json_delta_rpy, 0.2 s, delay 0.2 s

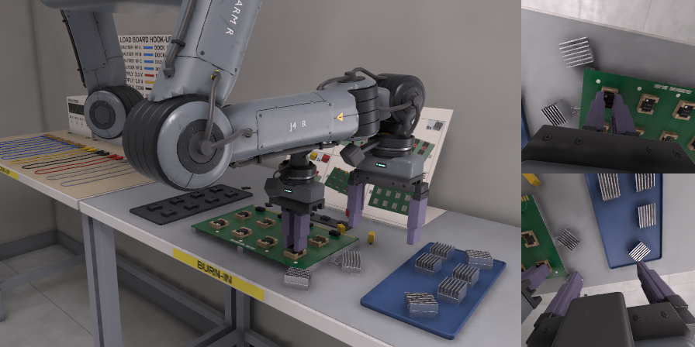R 247 -304 123, 0 0 -100, 0 -100 0, 94. L 242 -129 44, 0 0 -100, 0 100 0, 16. Base. Camera -408 -631 403, 71 65 -26, 68 -74 1

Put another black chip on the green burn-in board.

{"left": {"position": {"x": 0.2, "y": 0.0, "z": -2.2}, "grip": 0.13}}
